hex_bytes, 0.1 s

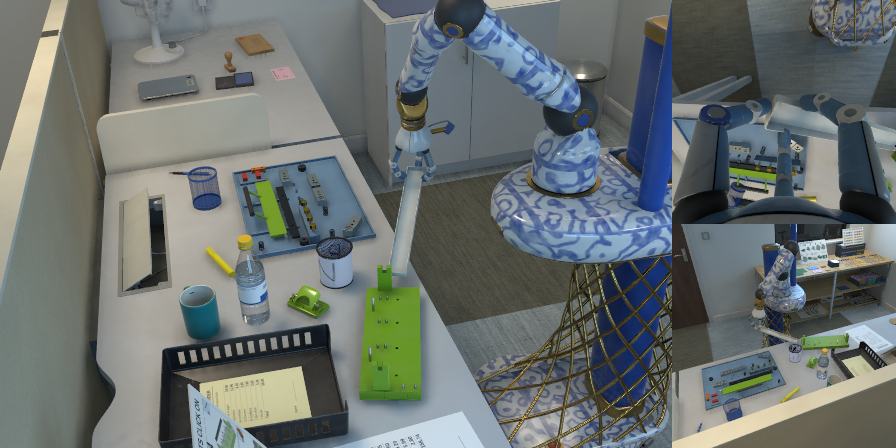R 143 952 1713, 5 98 19, -34 19 -92, 41, tips 0 -24 145, 26 13 146, -27 16 146. Base. Camera 1106, -3 54 84, 100 6 0

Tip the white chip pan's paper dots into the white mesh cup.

80181987E800800800D14800800800800800800800800800800800800
